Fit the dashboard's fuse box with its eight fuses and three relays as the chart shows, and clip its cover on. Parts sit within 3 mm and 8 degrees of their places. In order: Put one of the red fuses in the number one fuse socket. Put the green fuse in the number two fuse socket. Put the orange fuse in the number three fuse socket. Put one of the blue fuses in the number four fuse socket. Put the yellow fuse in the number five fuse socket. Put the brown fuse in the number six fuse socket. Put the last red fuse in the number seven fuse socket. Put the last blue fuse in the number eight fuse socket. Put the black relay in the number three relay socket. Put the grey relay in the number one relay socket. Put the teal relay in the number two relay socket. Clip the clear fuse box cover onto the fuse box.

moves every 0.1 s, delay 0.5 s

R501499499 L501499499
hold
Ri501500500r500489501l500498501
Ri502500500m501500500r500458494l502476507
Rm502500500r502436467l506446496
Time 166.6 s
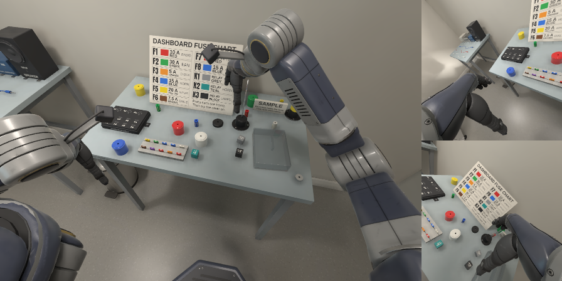C551 R514583364494600504486495599096t515488623i521606624m504606625r487607622l472604602e574582305 L427597314507600507571500430096t515512623i521394624m504394625r487393622l472396602e375566259

Rm502500500r503448447l507438468
Ri501500500r502475456l504461454
Rl502488462
hold
Rr500501495l501501494
Rl500500498 B501502501
B502508503
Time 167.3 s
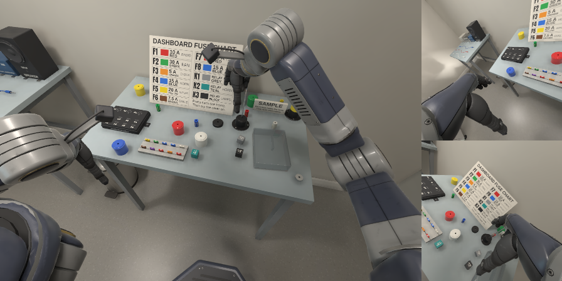C551 R514583364494600504486495599096t515488623i523606624m506606625r490540581l478542588e574582305 L427597314507600507571500430096t515512623i521394624m504394625r487393622l472396602e375566259

R500500499 B503516505
B505524507
B507531510
B509538512
B510544514
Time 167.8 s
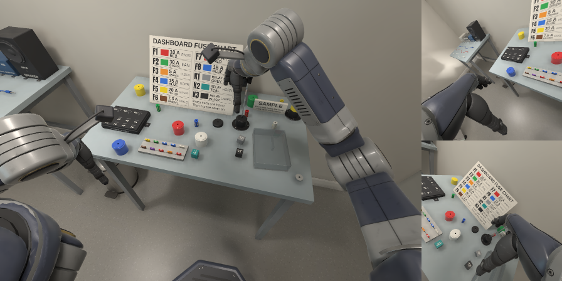C551 R514583364494600504486495599096t515488623i524605624m506606625r490540567l479539560e572582306 L427597314507600507571500430096t515512623i521394624m504394625r487393622l472396602e374566259

L499500499 B511549516
B511553518
B512558519
B513561520
B514563520
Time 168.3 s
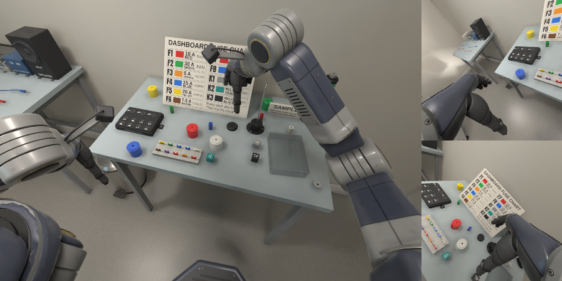C551 R514583365494600504486495599096t515488623i524605624m506606625r490540566l478539560e570582307 L427597314506600507571500430096t515512623i521394624m504394625r487393622l472396602e372566260

B514563520
B513563520
B513562520
B513560520
B512557519
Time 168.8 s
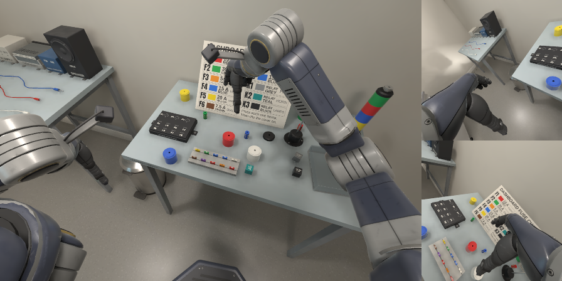C551 R514583364494600504486495599096t515488623i524605624m506606625r490540566l478539560e569582307 L427597314507600507571500430096t515512623i521394624m504394625r487393622l472396602e371566259

B512553517
B511548515
B509542514
B508536512
B507529510
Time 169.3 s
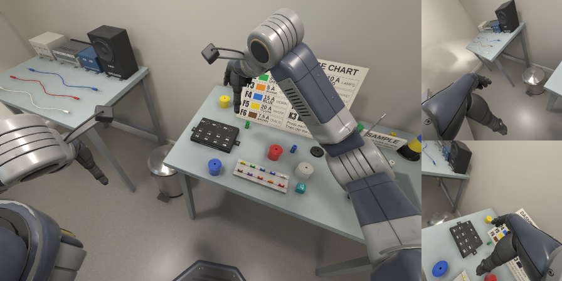C551 R514583364494600504486495599096t515488623i524605624m506606625r490540566l478539560e571582307 L427597314507600507571500430096t515512623i521394624m504394625r487393622l472396602e372566259

B505522507
B503514505
B501507502
hold
hold
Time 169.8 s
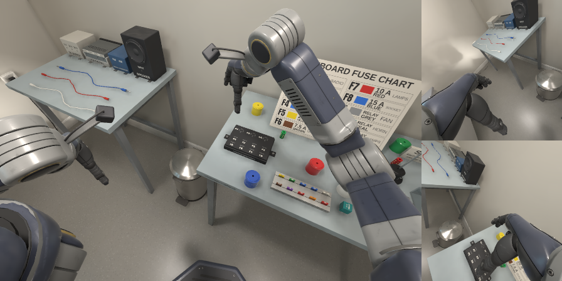C551 R514583364494600504486495599096t515488623i524605624m506606625r490540566l478539560e573582306 L428597314507600507571500430096t515512623i521394624m504394625r487393622l472396602e374566259

hold
hold
hold
hold
hold
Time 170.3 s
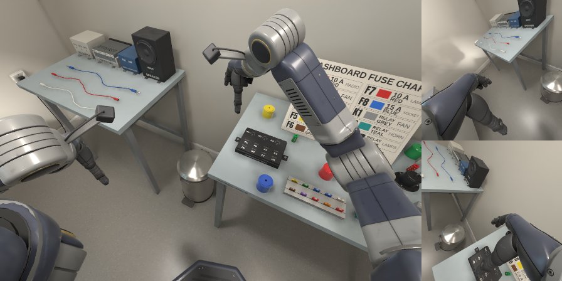C551 R514583364494600504486495599096t515488623i524605624m506606625r490540566l478539560e574582305 L428597314507600507571500430096t515512623i521394624m504394625r487393622l472396602e375566259

hold
R510506492500502500500t500506501i500490501m500493500
R519514486500505500500t500512501i500485501m500488500
R526519481500507500500t500512501i500486500m500488500
R530521478500507499500t500513500i500489500m500488500
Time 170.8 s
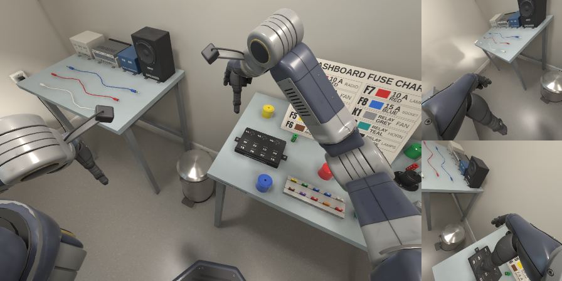C551 R514583364494600504486495599096t515488623i524605624m506606625r490540566l478539560e574582305 L427597314507600507571500430096t515512623i521394624m504394625r487393622l472396602e375566259

R533524476499508499500t500512500i500488500m500488500
R536526474499509499500t500513500i500487500m500488500e522525473
R536527473499509499500t500513500i500488500m500488500
R537527473499509499500t500511500i500488500m500488500
R537527473499509499500t500510500i500488500m500488500
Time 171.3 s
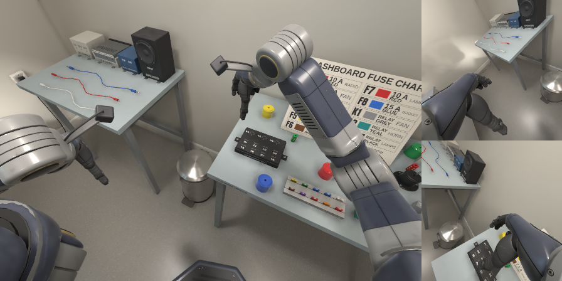C551 R522589358495600505493495600077t515500624i524590625m506594625r490540566l478539560e581591298 L427597314507600507571500430096t515512623i521394624m504394625r487393622l472396602e375566259

R536527473499509499500t500509500i500489500m500488500
R536527474499509499500t500509500i500495500m500489500e509525456
R536527474499509499500t500509500i500496500m500495500e505523453
R536528474499509499500t500504500m500496500
R537528473499510499500t500504500
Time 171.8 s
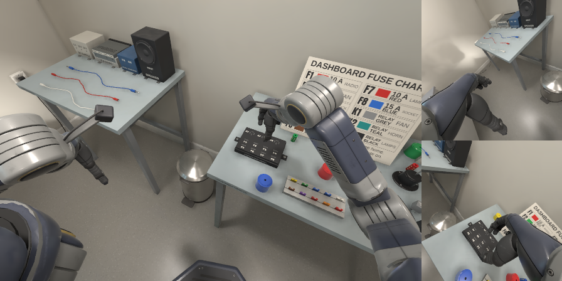C551 R542604345497600505510496599040t515518624i524571626m506576625r490540566l478539560e591606280 L427596314507600507571500430096t515512623i521394624m504394625r487393622l472396602e375566259

R536527473499510499500t500503499i500498499m500496499r500500499
R535526474498509499500t500502500i500501500m500499500e475520451
R533525476498508499500i500501500e469516457
R530522478499507499500e462515464
R525519481500506499500e459512474
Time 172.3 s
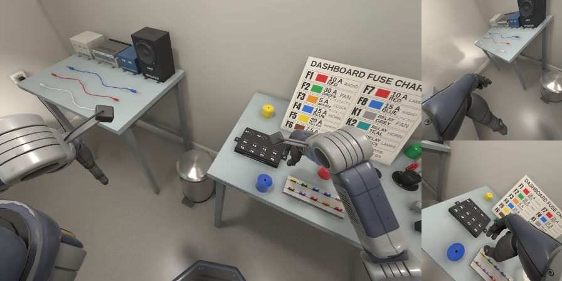C551 R561620331499600504527497596019t515529624i524562626m506564626r490540566l478539560e590621253 L427597314507600507571500430096t515512623i521394624m504394625r487393622l472396602e375566259

R520515485500505499500e462508484
R512508492e477504494
hold
R501500498499501500500
hold
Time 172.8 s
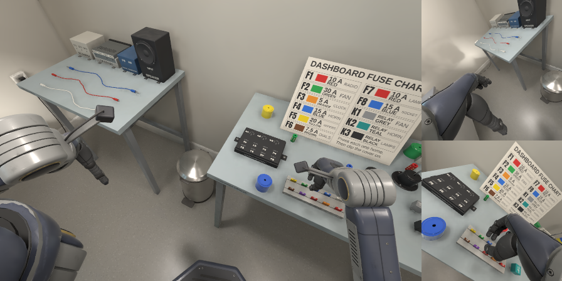C551 R579633318500600502542498591016t515531624i524562625m506562625r490540566l478539560e571630231 L427597314507600507571500430096t515512623i521394624m504394625r487393622l472396602e375566259

hold
hold
hold
hold
hold
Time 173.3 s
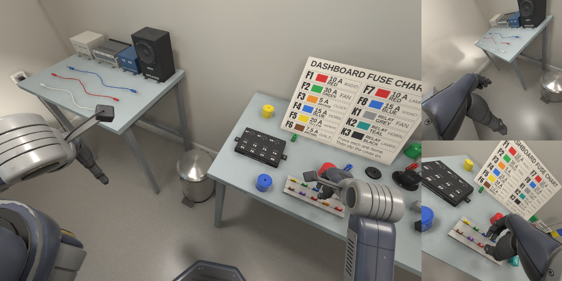C551 R583636316501600501545499589016t515531624i524562625m506562625r490540566l478539560e566631229 L427597314507600507571500430096t515512623i521394624m504394625r487393622l472396602e375566259

R501500499
hold
R501499498
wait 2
R501506499e494500495
R501511500501500499500e498499489
R500516500e531490478
R500521498500500500500e548483474
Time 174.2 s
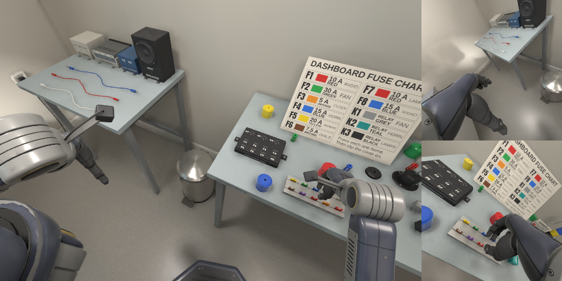C551 R584636315501600501545499589016t515531624i524562625m506562625r490540566l478539560e566631229 L427597314507600507571500430096t515512623i521394624m504394625r487393622l472396602e375566259

R501520498e536484481
R501514499e520490489
R500507499e510494495
hold
R500500499
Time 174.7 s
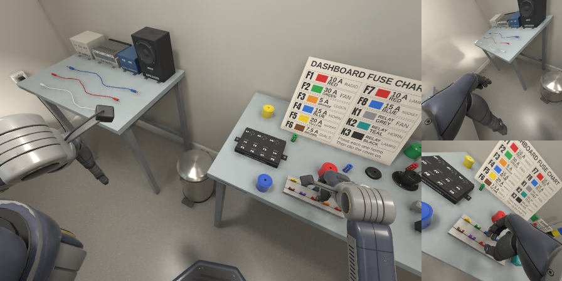C551 R584643316502600502545498589016t515531624i524562625m506562625r490540566l478539560e576627221 L427597314507600507571500430096t515512623i521394624m504394625r487393622l472396602e375566259

hold
hold
hold
hold
R499500500t500505500i500495500m500495500e504499501
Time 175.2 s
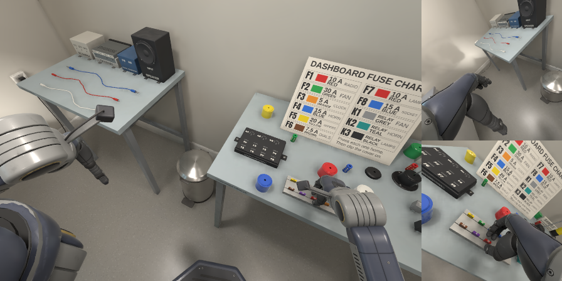C551 R584647315501600502545498589016t515531624i524562625m506562625r490540566l478539560e582625218 L427597314507600507571500430096t515512623i521394624m504394625r487393622l472396602e375566259

R498500500e507498501
R498500500t500505500i500495500m500494500e505498501
Rt500505500i500495500m500494500
R500500499t500505500i500495500m500494500
Rt500505500i500494500m500495500
Rt500503499i500498500m500498499
R500498499t500508497i499497498m500497497r500500499l501500499
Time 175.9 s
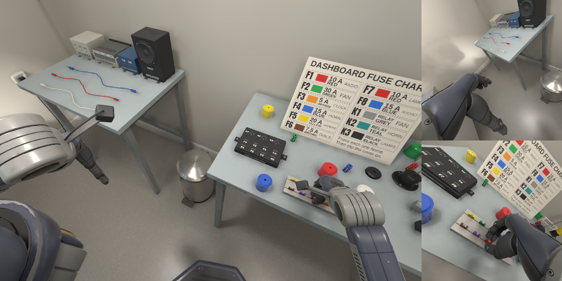C551 R583647316501600502545498589007t515536625i524558625m506557626r490540566l478539560e584624219 L427597314507600507571500430096t515512623i521394624m504394625r487393622l472396602e375566260

R500490499t501512495i498496497m500495496r500500497l501500497e508498505
R498481502e515496512
R492477510i499495498m499494497r500500497l501500497e511500526
R485479519m499494498r500500497l501501497e506504538
R477486527t501511497e506502546
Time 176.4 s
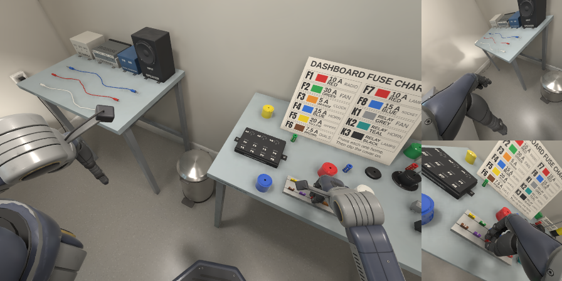C551 R583647316501600502545498589002t515537625i524555626m506554626r490540566l479539559e584624219 L427597314507600507571500430096t515512623i521394624m504394625r487393622l472396602e375566260

R472493533r500500497l500500498e509496550
R469497538500500500500r500501497l500500498e509491553
R468498540e506488554
R467499540e501487552
R467499540m500494497r500501498l500501498e496485550
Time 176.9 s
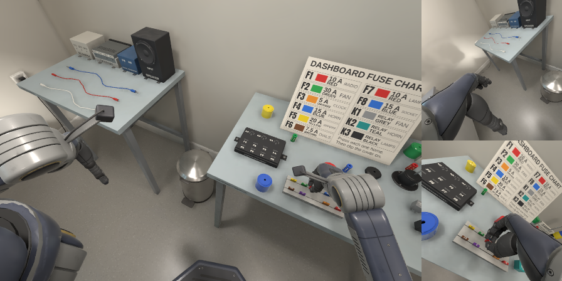C551 R577637324501600502546498589001t515538624i524555625m506554626r490540561l479540555e589624235 L427597314507600507571500430096t515512623i521394624m504394625r487393622l472396602e375566260

R466499540e492484548
R467499540e488483546
R468500539r499501499l500501499e484482542
R469500538e481482538
R472501534e480483533
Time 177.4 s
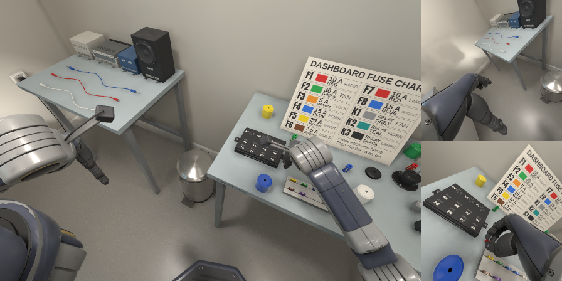C551 R560636345501600501546499589001t515538625i524555625m506554626r490541558l479540552e591617264 L427597314507600507571500430096t515512623i521394624m504394625r487393622l472396602e375566259

R475501530
R480503525
R485505519
R492508511
R497509505
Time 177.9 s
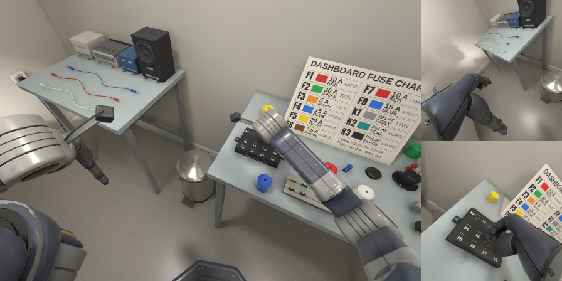C551 R542636366501600501546499589001t515538625i524555625m507554626r490542556l478542551e581607286 L427597314507600507571500430096t515512623i521394624m504394625r487393622l472396602e375566259

R500506501
hold
hold
hold
hold
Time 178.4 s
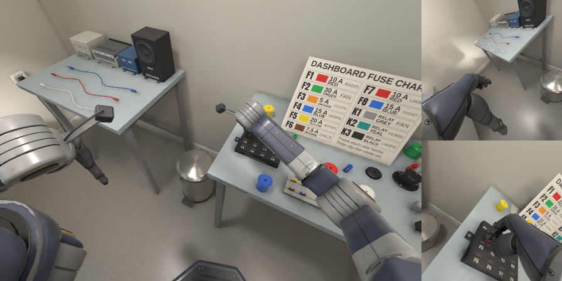C551 R535640376501600501546499589001t515538625i524555625m507554626r490542556l478542551e574603293 L427597314507600507571500430096t515512623i521394624m504394625r487393622l472396602e375566259

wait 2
R500501499500496498500t501514495i498494498m499493496r500501500
R499502499499493497500t502520492i498490497m499489495l500500501
R500502499499495498500t503522491i498489496m499489494
R500502499500498499500i498489496
R500502499l501500500
R501503499t502522491m498489494
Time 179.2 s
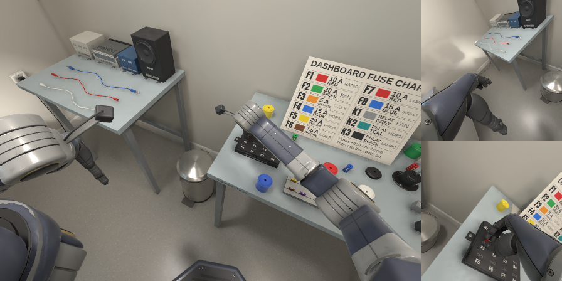C551 R535640376502600501545498589001t515538625i524555625m507554626r490542556l478542551e574604293 L427597314507600507571500430096t515512623i521394624m504394625r487393622l472396602e375566259

R501506499
R501508498
R501510497
R502513497
R502514497
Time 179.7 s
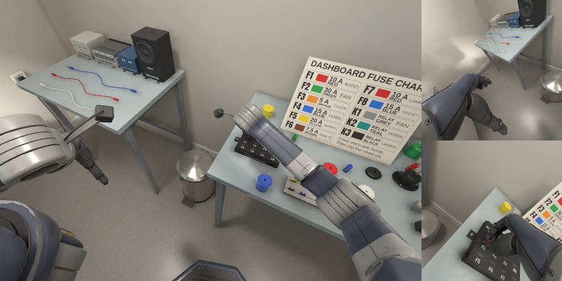C551 R534642376505600501539497592000t516539624i524554626m507553625r490543556l478542551e574604292 L427597314507600507571500430096t515512623i521394624m504394625r487393622l472396602e375566259

R502512497
R502505498
R502500499
R502499499e502496502
hold
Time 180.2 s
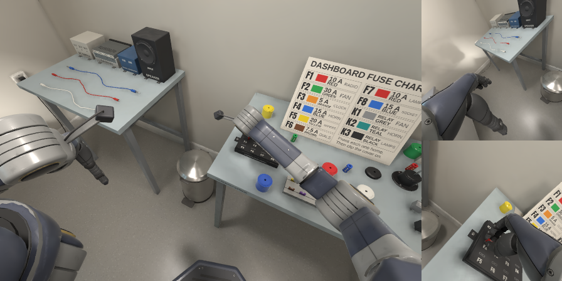C551 R534644377504600502539496592000t515540624i524554625m505553625r490543556l478542551e574605292 L427597314507600507571500430096t515512623i521394624m504394625r487393622l472396602e375566260

R502499498
hold
Rt501516494i498492497m500492496
R502499499t500505498i499497499m500497499
R502498499t500499500i500501500m500501500
